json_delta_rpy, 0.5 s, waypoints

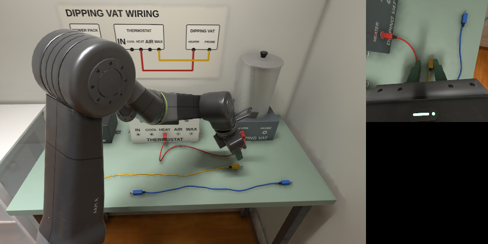R 595 -201 65, 30 -30 -91, -71 -70 0, 28. Camera 43 -270 593, 71 35 -61, 45 -89 2

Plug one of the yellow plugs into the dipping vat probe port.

{"arm": {"position": {"x": -12.2, "y": 3.5, "z": -9.9}, "rotation": {"roll": 0.0, "pitch": 0.1, "yaw": -8.9}}}
